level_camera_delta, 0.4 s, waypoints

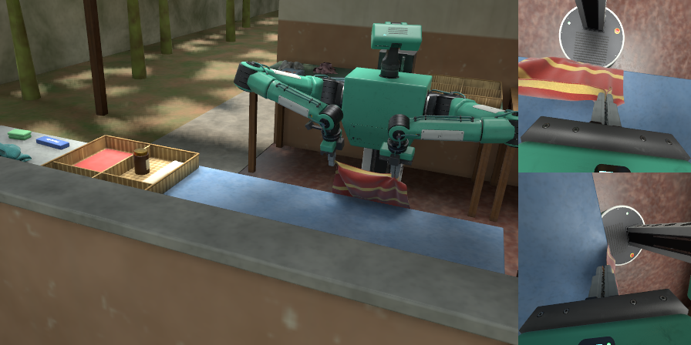R 294 739 1740, 15 94 30, 41 -33 85, 2. L 509 737 1638, 14 94 30, 90 0 -44, 3. Base. Camera 903, 1 41 91, 100 -2 0

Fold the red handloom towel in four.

R475509443499500500501 L474508442499500500501 B500500500
